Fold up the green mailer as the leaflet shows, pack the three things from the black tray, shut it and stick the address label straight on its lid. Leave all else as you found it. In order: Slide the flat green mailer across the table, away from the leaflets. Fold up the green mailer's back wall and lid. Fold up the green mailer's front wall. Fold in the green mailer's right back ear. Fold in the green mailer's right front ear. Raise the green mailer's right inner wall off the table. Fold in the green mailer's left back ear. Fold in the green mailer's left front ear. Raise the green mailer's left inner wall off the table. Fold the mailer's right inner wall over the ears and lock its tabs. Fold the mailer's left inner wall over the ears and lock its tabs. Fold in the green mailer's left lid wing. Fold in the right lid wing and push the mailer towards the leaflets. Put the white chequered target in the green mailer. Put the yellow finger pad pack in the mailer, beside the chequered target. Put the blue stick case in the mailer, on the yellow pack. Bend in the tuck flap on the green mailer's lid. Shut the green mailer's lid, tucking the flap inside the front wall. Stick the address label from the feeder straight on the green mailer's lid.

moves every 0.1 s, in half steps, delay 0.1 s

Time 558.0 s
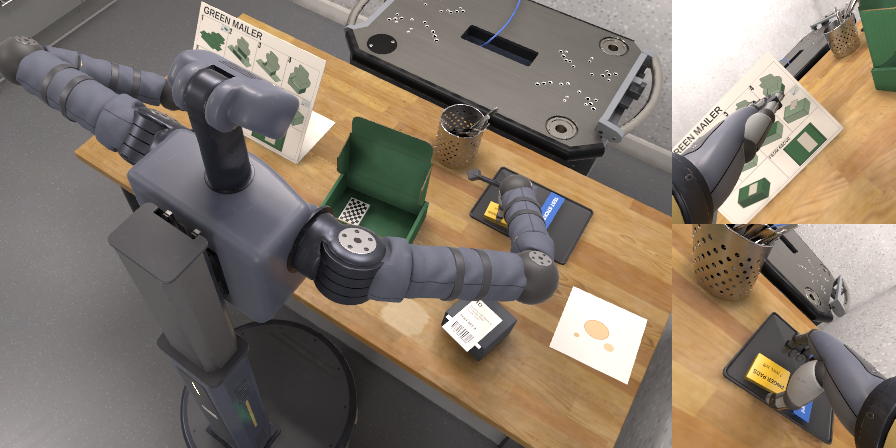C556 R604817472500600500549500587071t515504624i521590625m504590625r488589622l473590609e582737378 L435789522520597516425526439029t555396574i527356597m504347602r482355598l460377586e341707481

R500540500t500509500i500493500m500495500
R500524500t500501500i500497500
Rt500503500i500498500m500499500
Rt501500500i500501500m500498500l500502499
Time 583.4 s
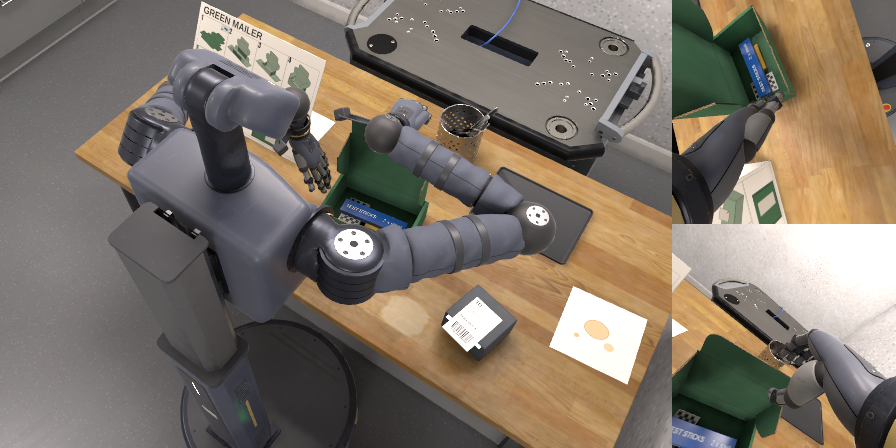C556 R533753479513595527543470585055t515512624i521581625m505582626r488582621l473584609e580725396 L468794482445582516421443523029t555396574i527356597m504347602r482355598l460377586e403760507

hold
hold
hold
L502500499
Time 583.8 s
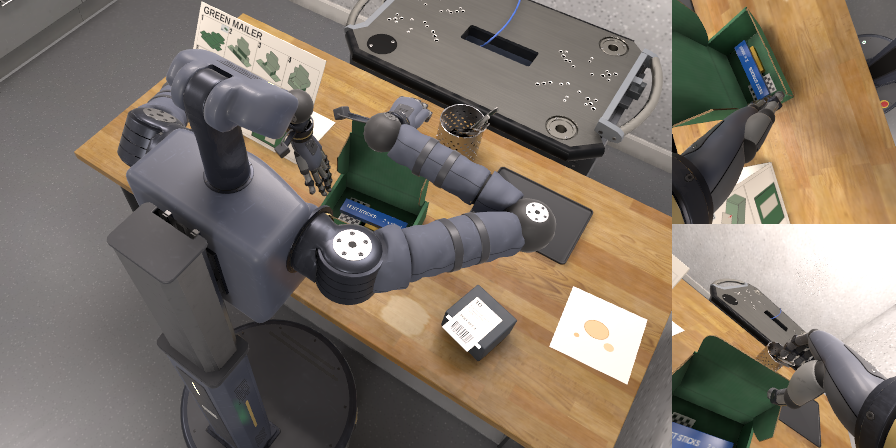C556 R533753479514595527543469585055t515512624i521581625m505582626r488582621l473584609e580724396 L468794482446582517421443524029t555396574i527356597m504347602r482355598l460377586e404759508

R500502500
hold
hold
L502500499
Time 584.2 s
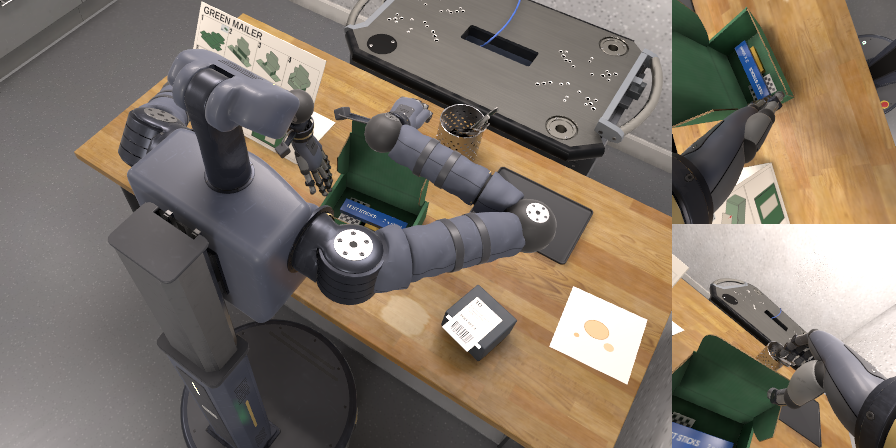C556 R533753479514595527543469585055t515512624i521581625m505582626r488582621l473584609e580724396 L468794481446582517421443524029t555396574i527356597m504347602r482355598l460377586e404759508

hold
R500504500t500504500i500496500m499495500r500496500l500496500 L500502500
R504522505t500505500i500495500r500495500l500495500 L497514500e495492504
R507542510t500505500i500495500m500494500r500495500l500495500 L497526500e493486507
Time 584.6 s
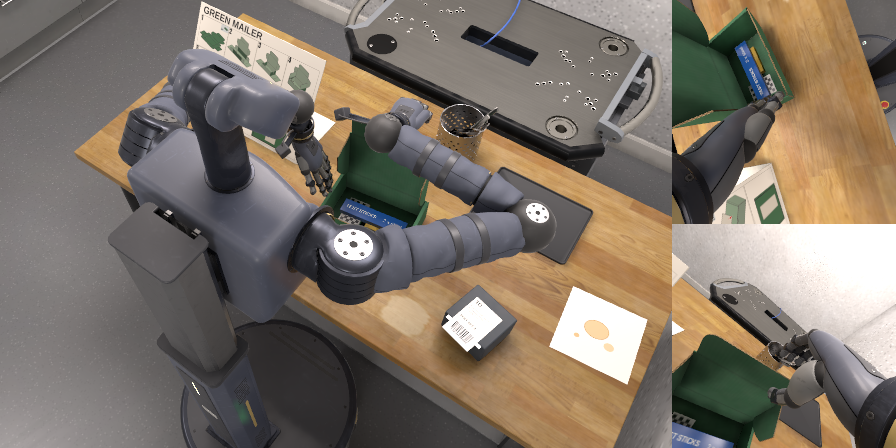C556 R533754479514595527543469585051t515514625i521579625m504579626r488580621l473582609e580724396 L468795481446582517421443524029t555396574i527356597m504347602r482355598l460377586e404759508

R509552513t500504500i500495500m500494500r500495500l499495500 L499530498e494494502
R509550513t500504500i500495500m500494500r500495500l499495500 L499530498500500500500
R505530506t500504500i500495500m500494500r500495500l500495500 L499518498
Rt500504500i500495500m500494500r500495500l500495500 L496512498m500501502
